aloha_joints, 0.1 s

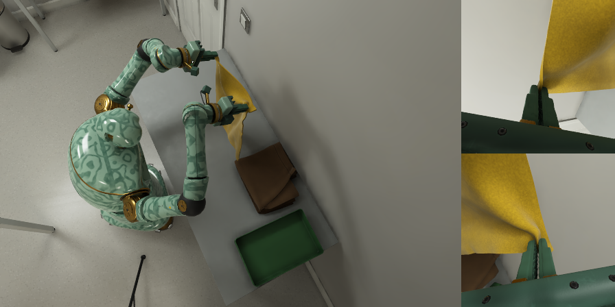R joints 154 23 -84 82 -134 100 -65, 624 -89 1297, 89 8 -44, 44 4 90, 5. L joints 139 25 -58 91 106 -137 17, 600 158 1298, 91 10 -40, -40 -4 -91, 3. Torso joints 152. Base. Camera 345 -512 2224, 17 28 -94, 93 -37 6
[2.421, 0.436, -1.017, 1.592, 1.846, -2.396, 0.292, 0.02, 2.695, 0.398, -1.463, 1.427, -2.344, 1.745, -1.133, 0.04, 0.152, 0.000, 0.000, 0.000]

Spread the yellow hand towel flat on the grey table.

[2.398, 0.358, -0.995, 1.534, 1.766, -2.347, 0.230, 0.01, 2.687, 0.457, -1.454, 1.448, -2.373, 1.775, -1.168, 0.04, 0.151, -0.007, 0.010, 0.032]
